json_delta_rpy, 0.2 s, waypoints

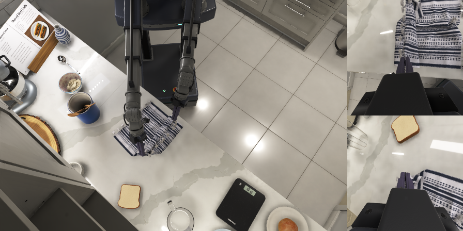R 889 -189 73, 57 4 -82, -52 -76 -40, 2. L 716 -10 74, 51 -27 -82, -61 -79 -12, 2. Camera 1161 -50 1343, -34 3 -94, 9 100 0

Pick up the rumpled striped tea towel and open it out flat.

{"right": {"position": {"x": -0.8, "y": -0.3, "z": -26.8}, "rotation": {"roll": 0.0, "pitch": -0.5, "yaw": 0.0}, "grip": 0.00}, "left": {"position": {"x": -0.9, "y": 0.0, "z": -26.8}, "rotation": {"roll": -0.2, "pitch": -0.4, "yaw": 0.0}, "grip": 0.00}}
